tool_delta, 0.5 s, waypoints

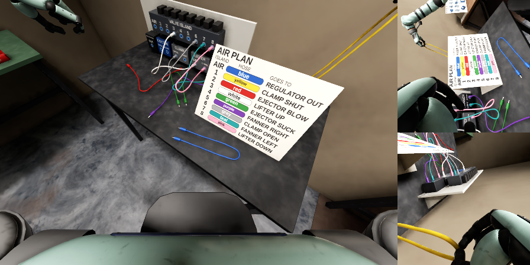R 493 112 431, 29 84 45, -80 -5 60, 0, tips 15 31 91, 16 44 92, 5 38 53. L -289 140 352, 1 91 42, -100 1 0, 12, tips 14 -22 90, 14 -57 91, 6 -36 62. Base. Head 0 52. Camera 517, 0 85 52, 100 0 0

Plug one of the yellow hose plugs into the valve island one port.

R521451470506500504501t503518488i504484487m500500500 L500500499500500500501t500500500i500500500m500500500 B500500500
